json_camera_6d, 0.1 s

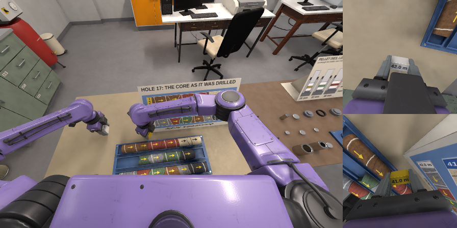R -129 106 646, 0 51 86, 40 -79 47, 46. L -379 88 657, -1 52 85, 15 85 -51, 46. Base. Head 0 59. Camera 696, 0 -52 -86
{"right": {"position": [-0.129, 0.106, 0.646], "rotation": [-0.917, -0.345, 0.200, 0.399, -0.788, 0.469], "gripper": 0.046}, "left": {"position": [-0.379, 0.088, 0.657], "rotation": [0.989, -0.125, 0.083, 0.150, 0.846, -0.512], "gripper": 0.046}, "base": [0.000, 0.000, 0.000], "head": [0.002, 1.029]}

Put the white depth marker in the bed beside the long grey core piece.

{"right": {"position": [-0.131, 0.105, 0.645], "rotation": [-0.921, -0.337, 0.197, 0.391, -0.791, 0.470], "gripper": 0.034}, "left": {"position": [-0.381, 0.088, 0.656], "rotation": [0.989, -0.126, 0.081, 0.150, 0.846, -0.512], "gripper": 0.034}, "base": [0.005, 0.000, 0.074], "head": [0.002, 1.029]}
